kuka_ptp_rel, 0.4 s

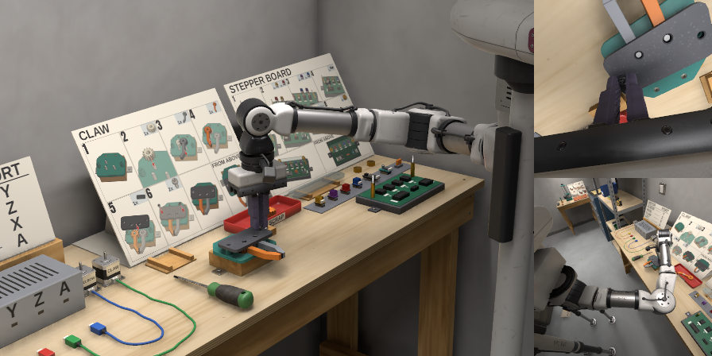R joints 12 80 -80 94 80 -101 78, 689 302 76, 0 0 -100, -5 100 0, 9. Torso joints 666. Camera -815 1041 796, 84 -42 -35, -46 -89 -3

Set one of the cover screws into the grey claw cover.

PTP_REL {A1 0.12, A2 -0.41, A3 0.38, A4 0.48, A5 -0.66, A6 -0.65, A7 51.69}
GRIP(0.0)
